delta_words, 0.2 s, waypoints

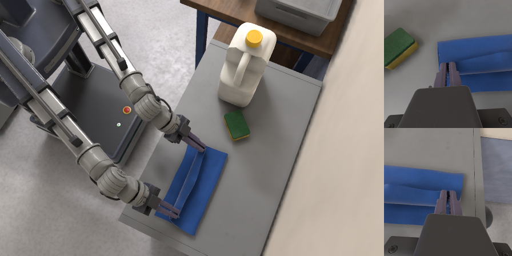R -48 988 67, 65 71 -28, -40 0 -92, 4. L 35 989 275, 64 71 -28, -41 0 -91, 4. Camera 1042, 1 95 33, 100 -1 0

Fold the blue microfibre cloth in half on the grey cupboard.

R left 8 down 11 away 4 tipaway 2 tipleft 4 open 2 L left 8 down 11 away 3 tipaway 2 tipleft 4 open 1
